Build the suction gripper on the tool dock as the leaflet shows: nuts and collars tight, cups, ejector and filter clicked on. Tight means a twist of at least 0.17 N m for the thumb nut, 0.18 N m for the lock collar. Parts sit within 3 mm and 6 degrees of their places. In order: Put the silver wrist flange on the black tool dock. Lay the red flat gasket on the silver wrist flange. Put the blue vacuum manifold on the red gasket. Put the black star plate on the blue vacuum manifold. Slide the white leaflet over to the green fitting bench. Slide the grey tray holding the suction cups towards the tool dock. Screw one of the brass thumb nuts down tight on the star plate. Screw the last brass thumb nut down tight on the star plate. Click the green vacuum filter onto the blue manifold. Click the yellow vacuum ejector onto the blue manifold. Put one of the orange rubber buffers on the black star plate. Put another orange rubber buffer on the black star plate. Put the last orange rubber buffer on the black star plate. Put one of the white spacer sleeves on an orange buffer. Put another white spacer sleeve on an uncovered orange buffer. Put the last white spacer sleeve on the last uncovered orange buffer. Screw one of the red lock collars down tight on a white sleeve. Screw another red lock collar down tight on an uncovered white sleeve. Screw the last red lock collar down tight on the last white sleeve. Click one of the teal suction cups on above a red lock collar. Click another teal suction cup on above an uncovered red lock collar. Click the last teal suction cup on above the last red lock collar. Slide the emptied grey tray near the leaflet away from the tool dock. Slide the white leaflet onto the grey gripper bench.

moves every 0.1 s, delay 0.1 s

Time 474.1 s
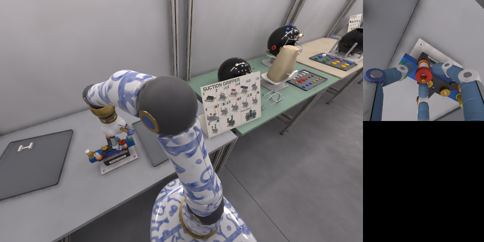C547 R432633340499600501423500436035t500474646i522513646m478513646e494541295 E470547

R500499500500445500500
R500500500500445500500
R500500499500445500500
R500500499500445500500
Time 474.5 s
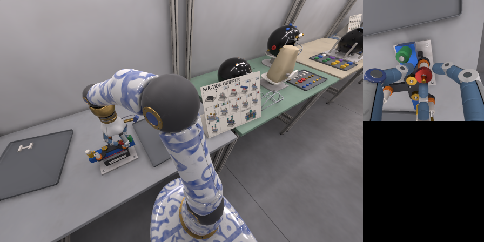C547 R432633340499600500505500400035t500474646i522513646m478513646e495541297 E470547

R500500500500457500500
R500500500500480500500
R500499500
hold
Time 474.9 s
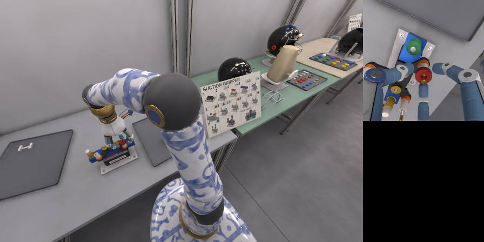C547 R431633340499600499544500410035t500474646i522513646m478513646e495541298 E470547

Rt500504500i496498500m504498500
R500500500
Rt500504500m504498500
Rt500504500i497498500m503498500
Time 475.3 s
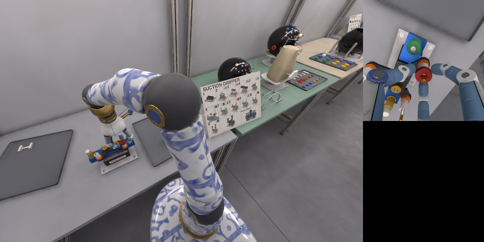C547 R431633340499600499543500410029t500477646i519511646m481511647e495541298 E470547

Rt500502500i497498499m503498499
Rt500505498i493496497m507496497
hold
Rt500505498i492495497m507496497
R500499500500512500500
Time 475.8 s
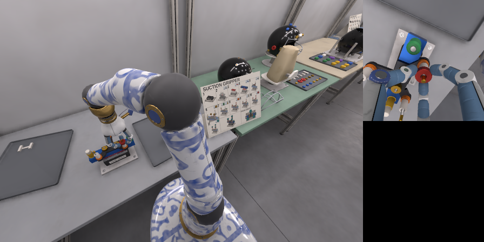C547 R431633340499600499543500410023t500480646i517510646m484510646e495541298 E470547

R500499500500534500500
R500499500500550500500
R500499500500554500500t500506498i491496496m506495497
R501499500500555500500t500507497i490496495m507495496
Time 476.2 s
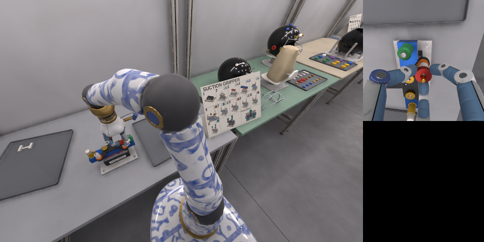C547 R432633340499600500491500400023t500480646i518509646m484510646e495541297 E470547

R501499500500556500500t500508497i489495495m508494496
R501499500500556500500m509494496
R501499500500555500500
R500499500500555500500
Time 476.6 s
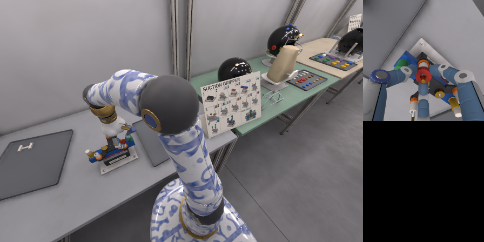C547 R433633340499600501414500449022t500480646i517510646m484509646e494541295 E470547

R500499500500555500500
R500499500500555500500
R500499500500555500500
R500499500499555500500e495501494
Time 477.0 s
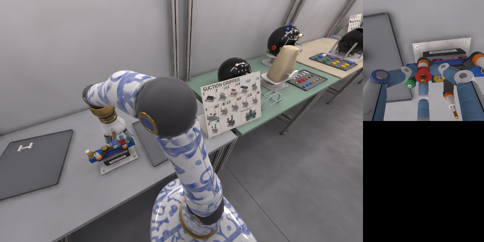C547 R433633340501600502404500529022t500480646i517510646m484509646e493541294 E470547

R500500500500555500500
R500500499500555500500
R500499500500555500500
R500499500500555500500
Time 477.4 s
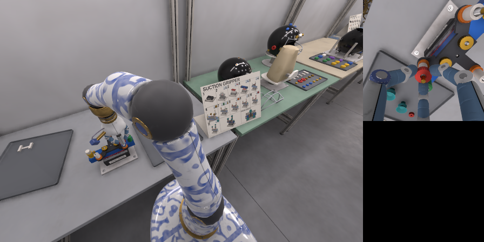C547 R432633339501600500458500591022t500480646i517510646m484509646e491541292 E470547

R500499500500554500500
R500499500500556500500
R499499500500555500500
R499499500500554500500
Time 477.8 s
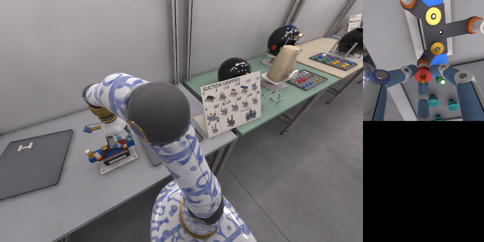C547 R432633339501600499538501592022t500480646i516510646m484509646e490541291 E470547

R500499500500554500500
R500499500500555500500i491493495m509494495
R500499500500555500500
R500499500501543500500
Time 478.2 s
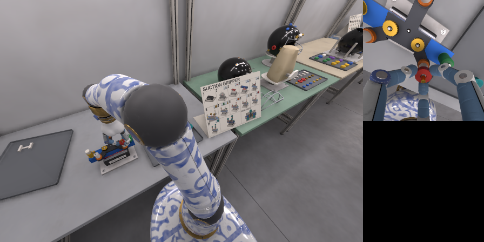C547 R431633339500600498594501535022t500480646i517509646m484509646e489542289 E470547

R500500500501521500500
R500499500500505500500
Rt500505498i494496497m505496497
hold
